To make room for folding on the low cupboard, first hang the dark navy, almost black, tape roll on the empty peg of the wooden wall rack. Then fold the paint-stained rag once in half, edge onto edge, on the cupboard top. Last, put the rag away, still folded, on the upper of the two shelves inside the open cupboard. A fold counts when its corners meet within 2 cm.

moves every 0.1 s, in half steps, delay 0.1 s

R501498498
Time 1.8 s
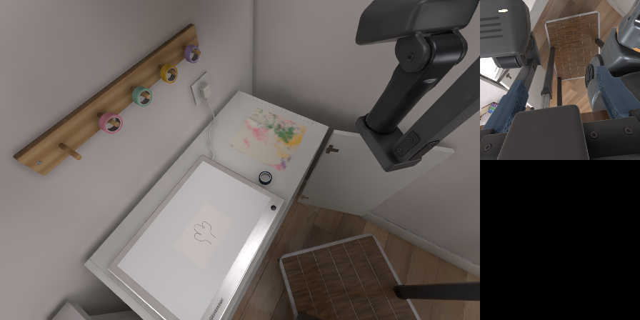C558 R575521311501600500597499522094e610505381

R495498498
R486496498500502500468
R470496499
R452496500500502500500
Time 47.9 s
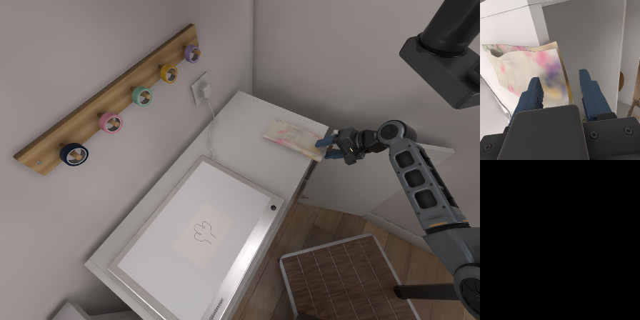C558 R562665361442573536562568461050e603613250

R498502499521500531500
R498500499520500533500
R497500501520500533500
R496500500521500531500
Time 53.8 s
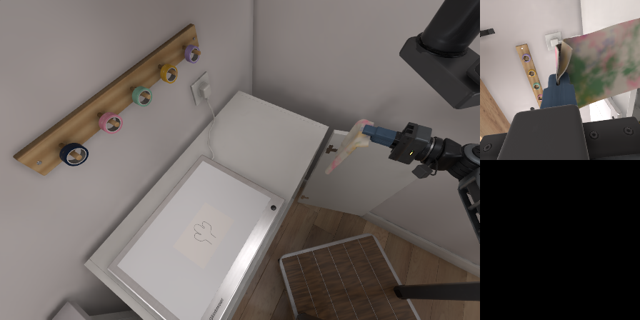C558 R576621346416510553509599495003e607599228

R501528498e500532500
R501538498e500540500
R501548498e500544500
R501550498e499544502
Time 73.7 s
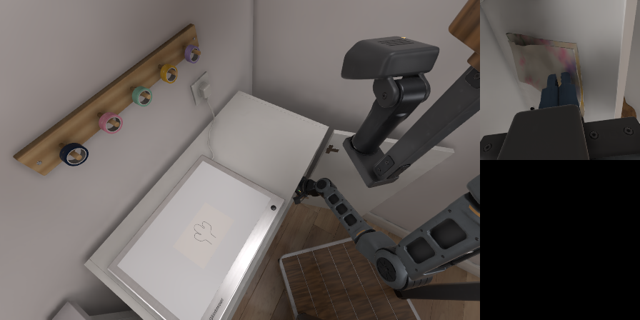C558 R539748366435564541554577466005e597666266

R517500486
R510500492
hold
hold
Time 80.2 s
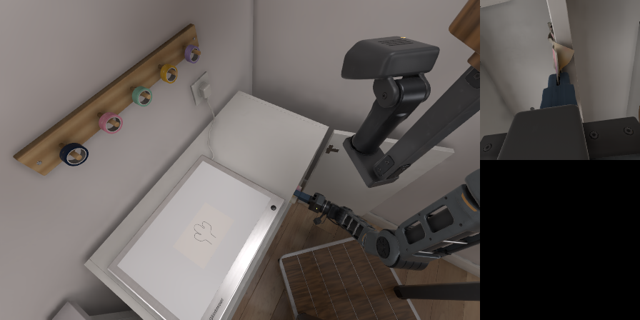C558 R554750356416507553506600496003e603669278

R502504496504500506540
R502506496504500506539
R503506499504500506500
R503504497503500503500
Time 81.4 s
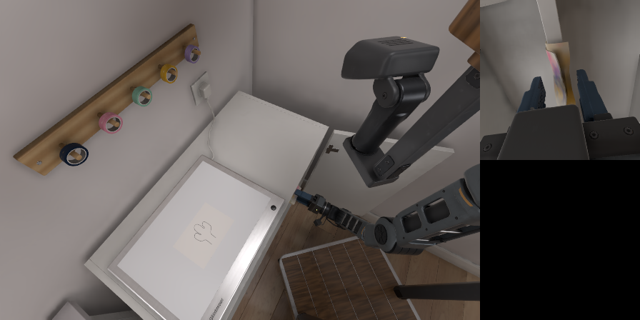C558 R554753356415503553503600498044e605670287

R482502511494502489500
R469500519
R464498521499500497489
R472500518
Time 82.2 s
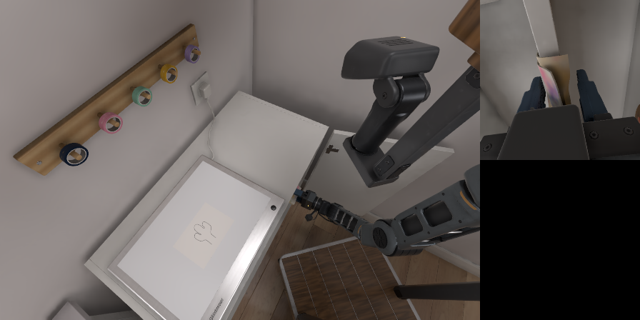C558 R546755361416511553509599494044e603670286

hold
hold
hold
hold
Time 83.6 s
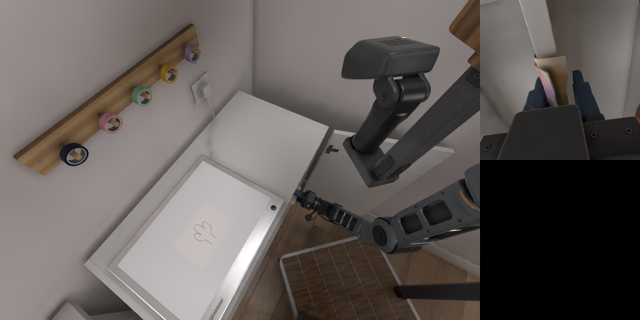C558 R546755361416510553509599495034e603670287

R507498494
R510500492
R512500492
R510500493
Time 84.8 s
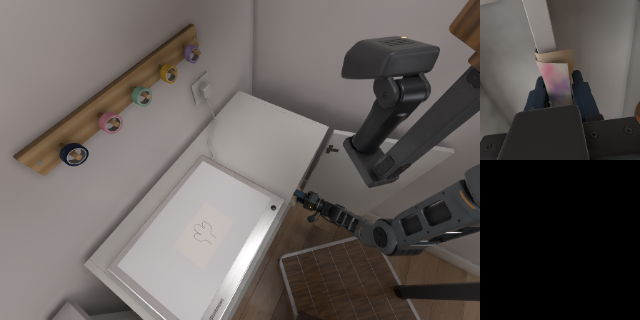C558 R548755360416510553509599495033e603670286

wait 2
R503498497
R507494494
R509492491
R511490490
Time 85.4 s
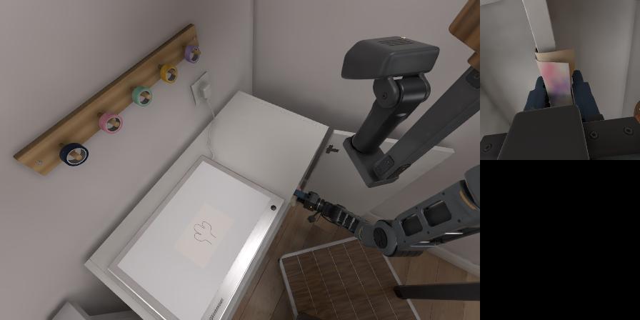C558 R549755359416511553509599494033e603670285

R515490491
R511492494
hold
hold
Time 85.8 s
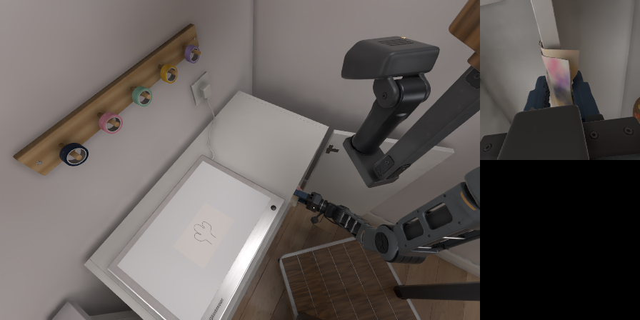C558 R552754358416511553509599494033e603669281

hold
R501498498500500500523
R501500498
hold
R502500501
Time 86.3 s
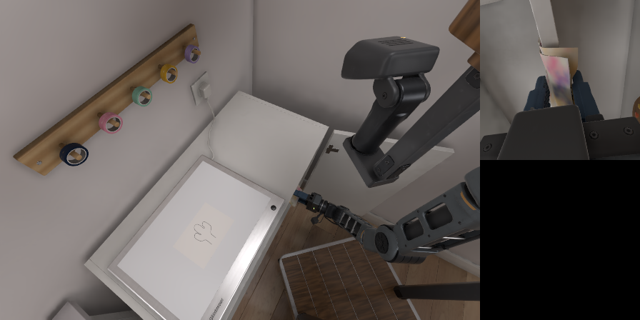C558 R552754358416511553509599494035e603669281

R500502500
R501502498
R501500498502500501500
R500500500
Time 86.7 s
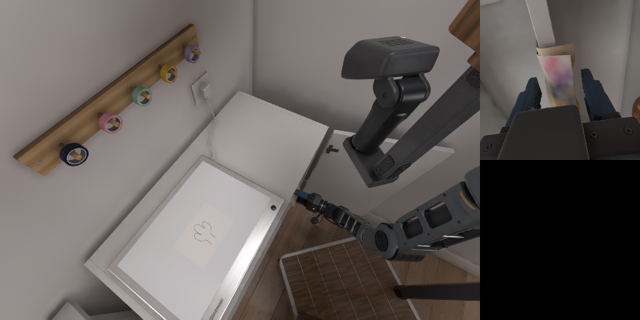C558 R552755358416511553509599494056e603670282

R490500507
R481500513
R472498518
R467494520
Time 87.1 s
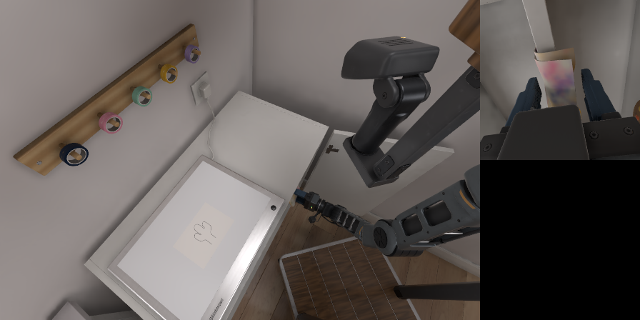C558 R549755360416510553509599495056e603670285

R476484515
R494478504
R508478493
R516482490
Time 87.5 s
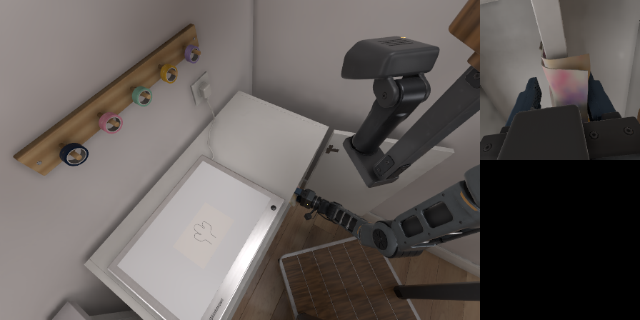C558 R545753362416510553509599495056e603670285

R519486487
R522488486
R524490485
R524492485
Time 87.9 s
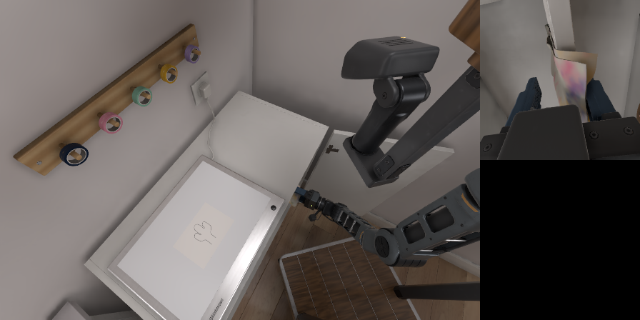C558 R549750359416511553509599495056e602669279

R520490485
R518486490
R511484490
R509480495
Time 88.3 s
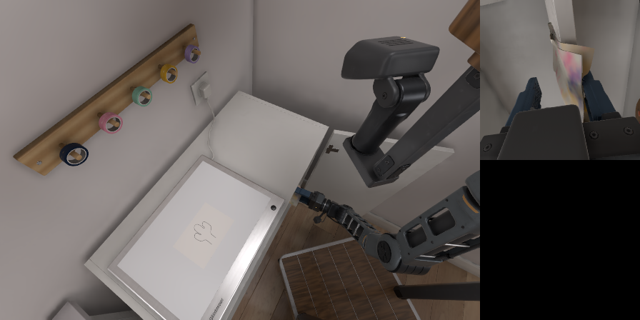C558 R554748357416511553509599495056e602668274

R506480496
R504482495
hold
R502492501
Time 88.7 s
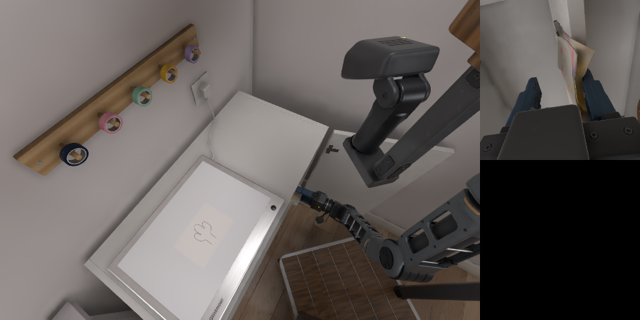C558 R554745356416510553509599495056e602667270

R500496500
hold
hold
hold
R503494499503502503500
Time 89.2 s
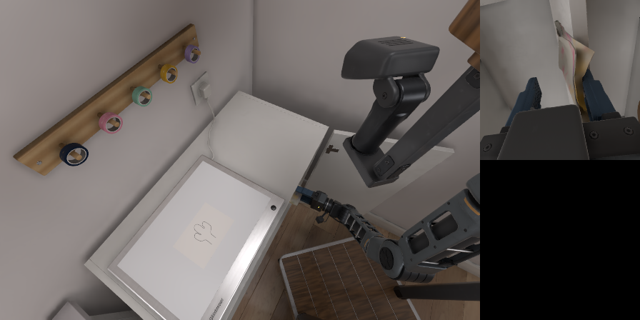C558 R554745356416510553509599495056e602667270

R503492497503502508500
R504492495506500511500
R506490496508500512500
R506488496508500512500
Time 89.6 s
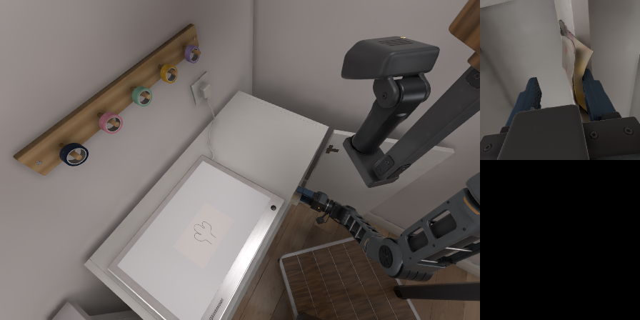C558 R555744355416505554504600497056e602668272

R505488494509500515500
R506490496509500515500
R508490497508500512500
R506490496506500511500
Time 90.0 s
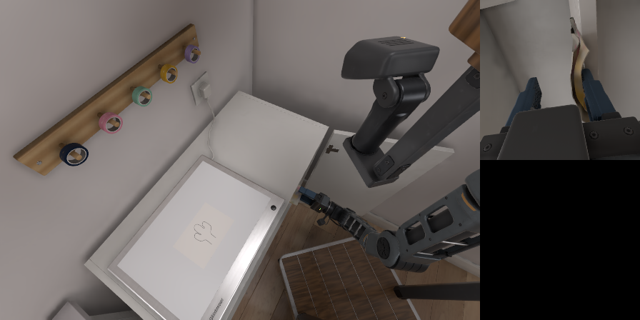C558 R556743355416493554494600503056e603669277

R504490495507500510500
R503492497
hold
hold
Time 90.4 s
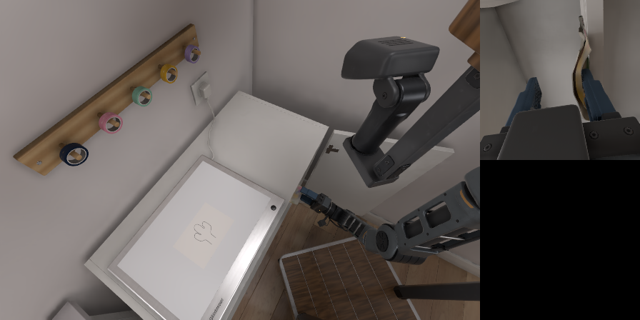C558 R557741354417486553488599507056e604670281

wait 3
R499498497
hold
hold
R500498500
hold
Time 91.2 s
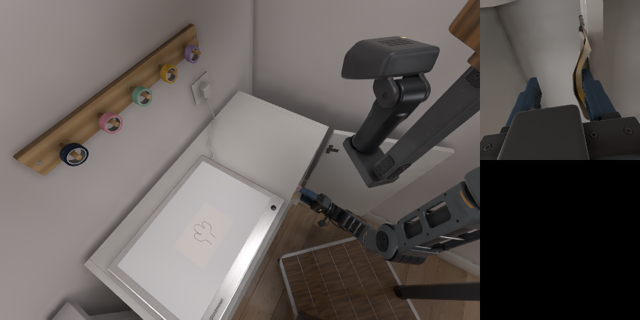C558 R557741354417486553488599507056e604670281

hold
hold
R503496497501500503500
R504494495
R506494496503500503500
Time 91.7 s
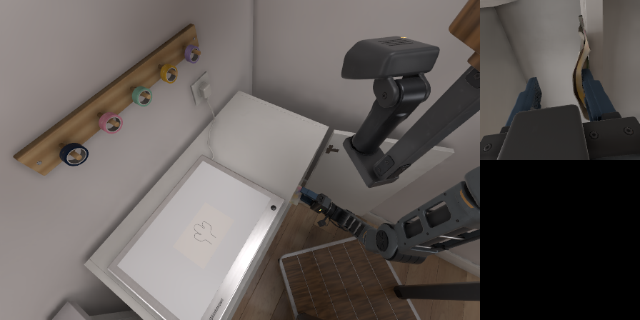C558 R557742354417486553488599507056e604670282

R506494496505500504500
R506494496504500506500
R504494495
R503496497
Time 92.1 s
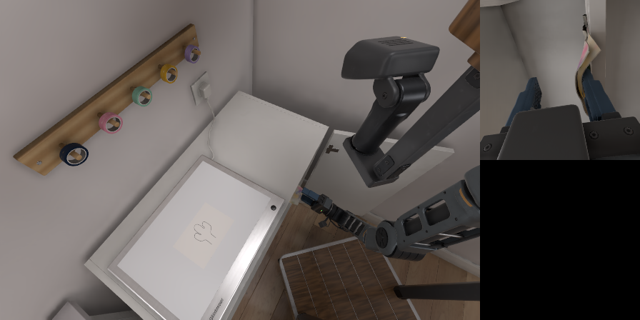C558 R558741353417482553485598510056e605670284

R503498499502500501500
hold
hold
hold
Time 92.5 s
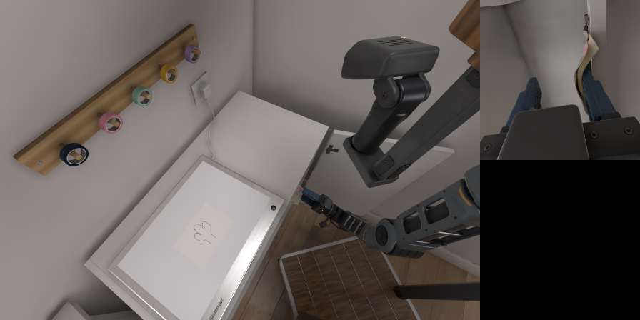C558 R559741353417481553484598510056e605670285

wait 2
R498500499500500500490
R498506499500500500480
R499508502
R499508502500500500470
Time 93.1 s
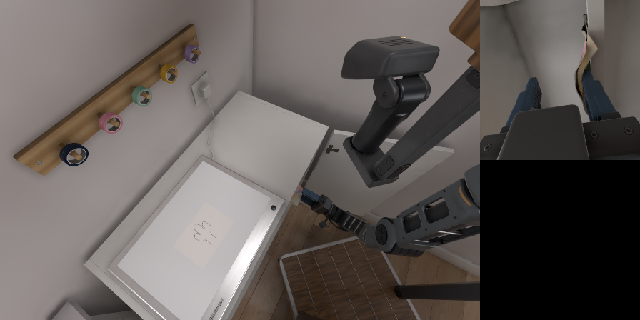C558 R559742353417481553484598510056e605670286

R498508499
R498508499500500500476
R497508501
R497508503500500500478
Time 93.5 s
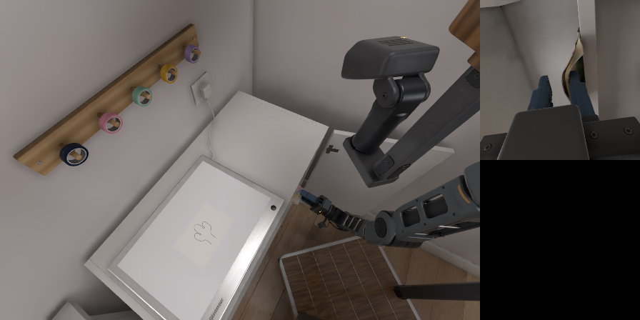C558 R558744353417481553484598510022e607670292

R495506502
R497506501
R497504501e502494563
R499502502e499494555
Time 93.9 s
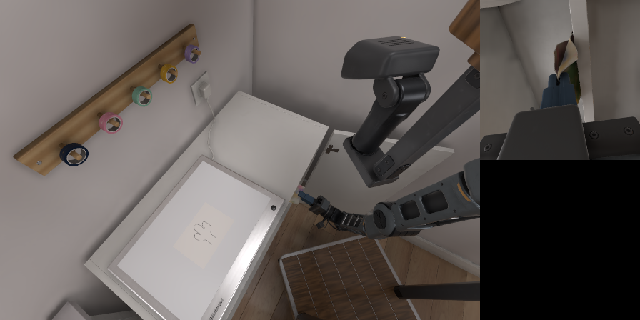C558 R557746354417481553484598510003e608670300

R503500499
hold
hold
hold
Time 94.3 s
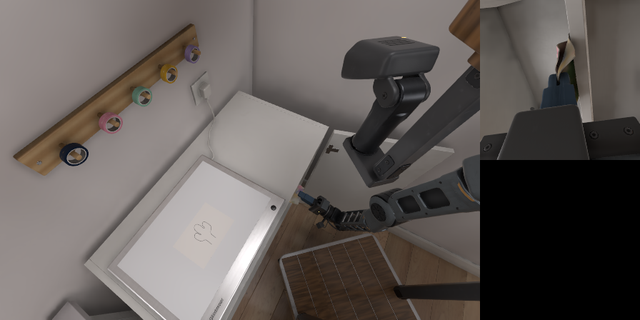C558 R557747354417481553484598510003e608669308

hold
R494490493501498503500e501504470
R490486493e495506438
R494488499498500499500e480506427
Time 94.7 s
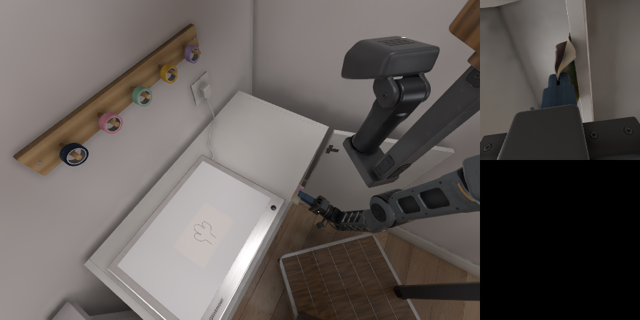C558 R557746354417480552483598510003e608670305

R492482514498500495500e457502417
R489472515496500489500e438496399
R489464510494500489500
R486454507492500488500
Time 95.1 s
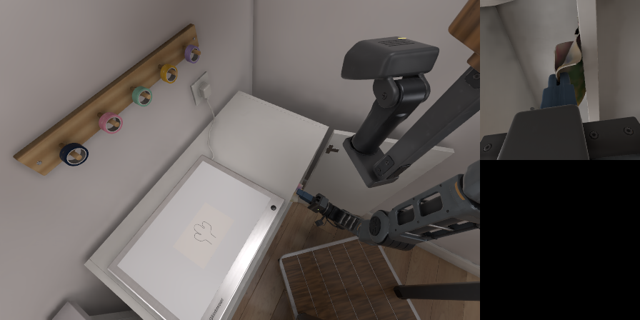C558 R555743355416484552486599508003e600670288

R481446513494500489500
R476442515494500489500
R472440518492500488500
R469436521493502486500
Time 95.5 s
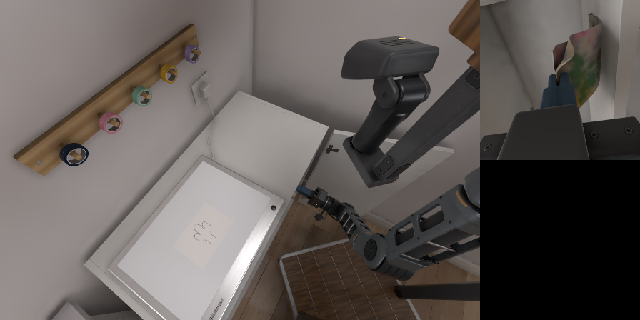C558 R551733358415494552495600503003e590666271

R466436522493502486500
R466436522492502488500
R467436520492500488500
R467438520492500488500
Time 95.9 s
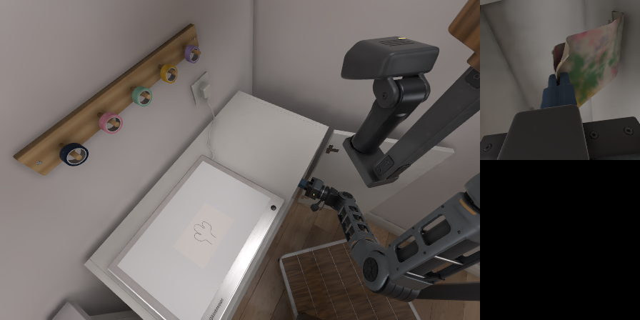C558 R544720363415506553505600497003e585662260

R469440521492500488500e483486479
R467442520494500489500
R469444521494500489500
R470448517494500489500
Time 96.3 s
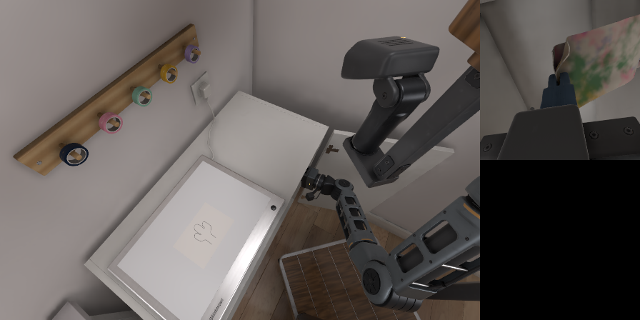C558 R537707367416517552514599491003e582659255

R476454515495500491500
R482464511496500494500
R490476508497500497500
R497488503
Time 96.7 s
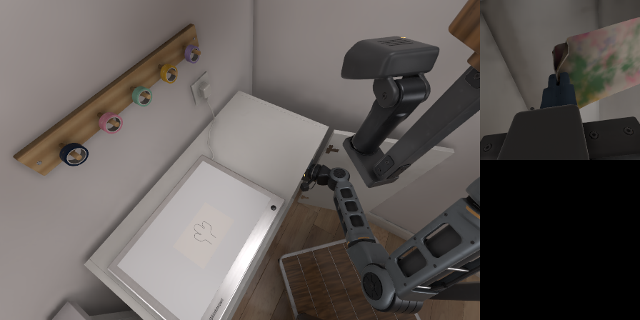C558 R531698371418524551521597487003e581658254

R500494500
hold
hold
hold
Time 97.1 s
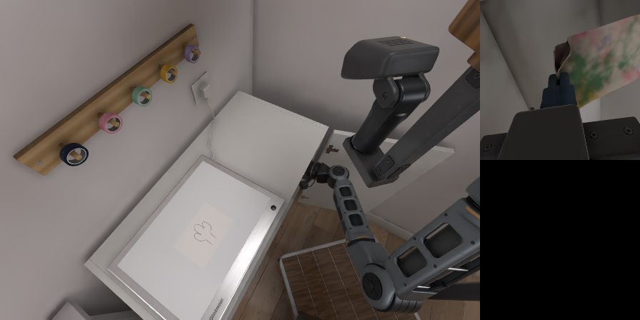C558 R530697371418525551521597487003e581658254

hold
hold
hold
hold
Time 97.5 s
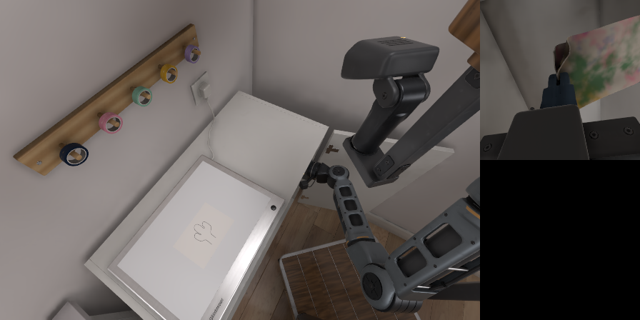C558 R530697371418525551521597487003e581658254

hold
hold
hold
hold
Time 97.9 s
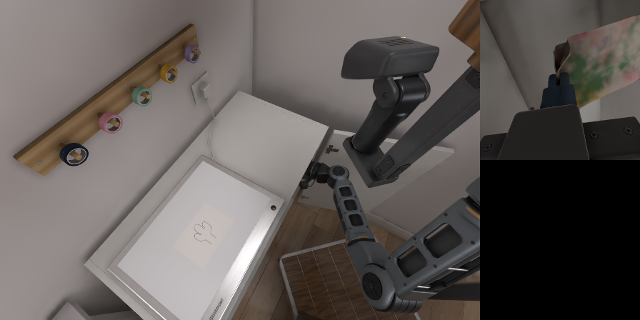C558 R530697371418525551521597487003e581658254

hold
hold
hold
hold
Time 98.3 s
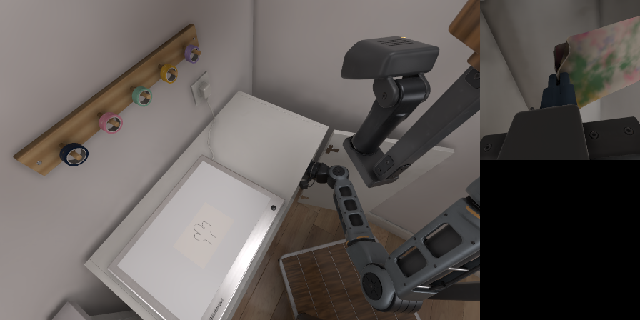C558 R530697371418525551521597487003e581658254

hold
hold
hold
hold
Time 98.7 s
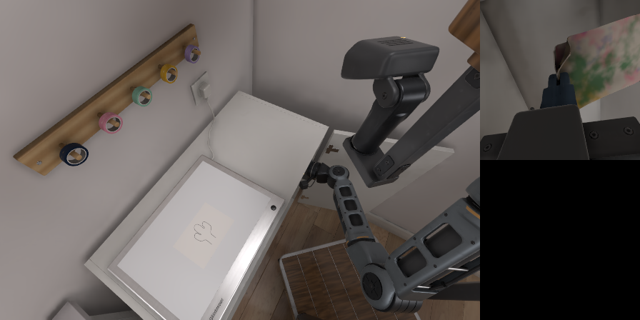C558 R530697371418525551521597487003e581658254

hold
hold
hold
hold
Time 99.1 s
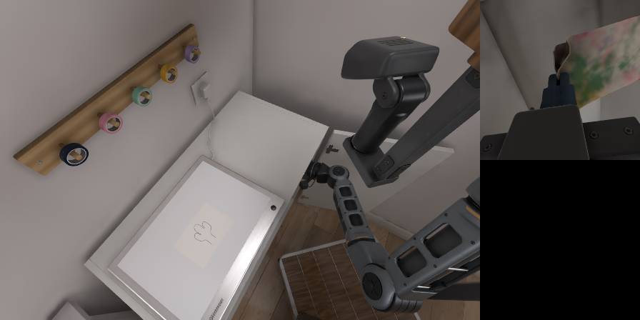C558 R530697371418525551521597487003e581658254

hold
hold
hold
hold
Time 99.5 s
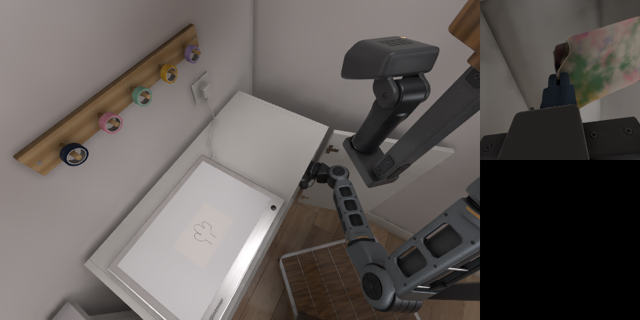C558 R530697371418525551521597487003e581658254

hold
hold
hold
R455496526506500507500
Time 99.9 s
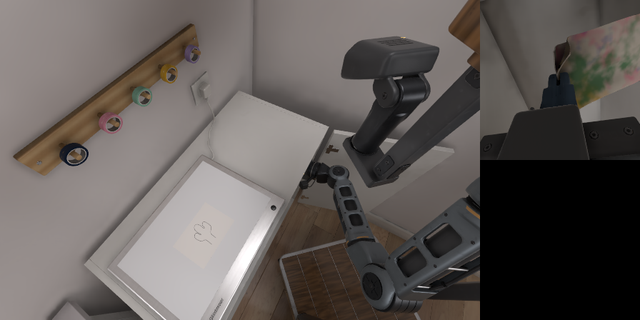C558 R530697371418525551521597487003e581658254

R409496555510502516500e499524561
R391496567511502518500e499528581
R395496567509502513500e504526588
R408504557506500507500e509524586
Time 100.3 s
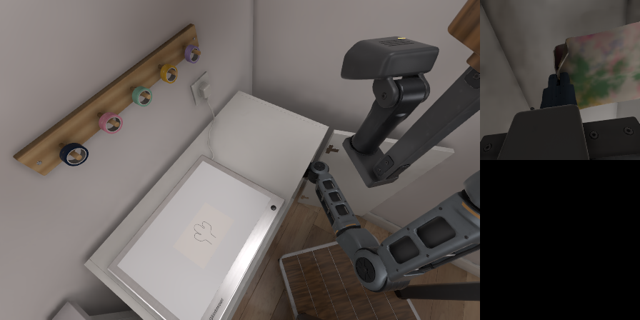C558 R512697383416513553511599493003e581662265

R424514547e512518580
R439520538
R490534507499502497500
R547548469497500497500e497496468
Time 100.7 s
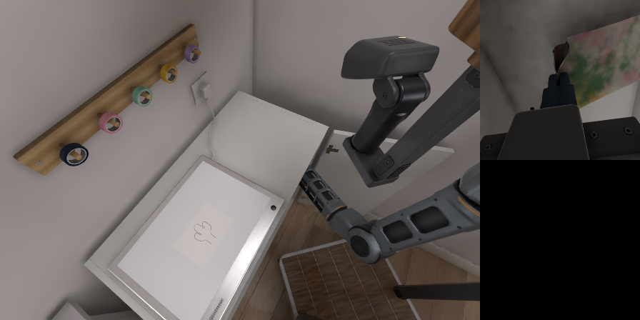C558 R497701392416511553510599494003e583666282

R578558445495500496500e492490441
R593592439493500490500e498492451
R601622436491500485500e508496468
R590616442488498479500e510498478
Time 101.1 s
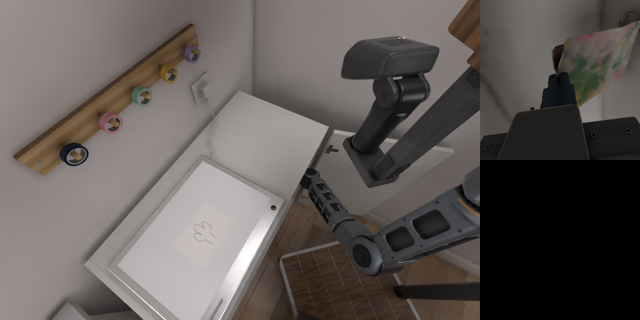C558 R514718381417518553515598490003e583665274

R572590453484498473500
R560572459480500471500
R557564462480500471500
R552554467484500473500
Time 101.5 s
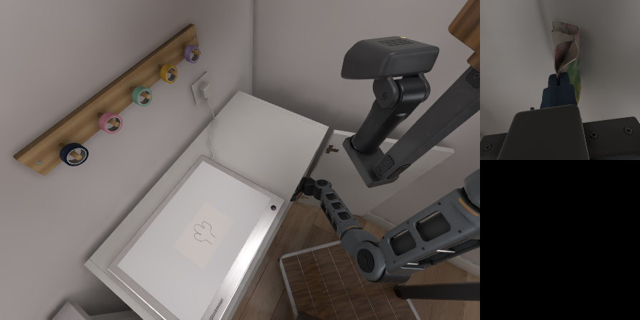C558 R529737372422539549532592479003e584664269

R545544474486500478500
R531530479490500484500
R523518484494500489500
R513508491
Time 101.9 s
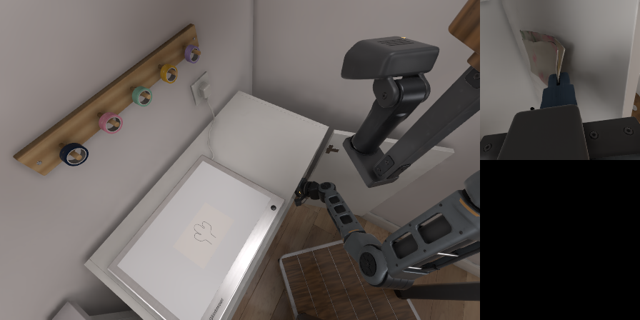C558 R537746367429553545545585471003e585664266

hold
hold
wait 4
R502494501
hold
